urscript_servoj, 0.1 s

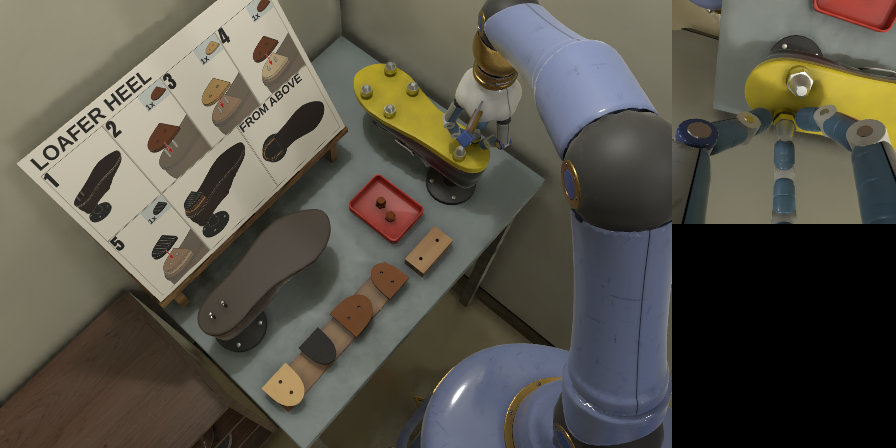R joints 26 24 -14 101 7 56 -28, 427 -273 161, 0 0 -100, 97 -24 0, 23, tips 0 -20 147, 17 9 147, -16 10 147. Torso joints 512. Base. Camera 206 227 1008, 30 -26 -92, -74 -68 -5
servoj([0.4453, 0.4271, -0.2482, 1.7542, 0.1258, 0.9763, -0.4957])
rq_move(214)
set_thumb([0.000, -0.020, 0.147])
set_index([0.017, 0.009, 0.147])
set_middle([-0.016, 0.010, 0.147])
set_torso([0.512])
set_base([0.000, 0.000, 0.0000])

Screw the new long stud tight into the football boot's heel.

servoj([0.4845, 0.4339, -0.1984, 1.7627, 0.1041, 0.9562, -0.7136])
set_index([0.017, 0.009, 0.146])
set_base([0.000, 0.000, -0.0002])
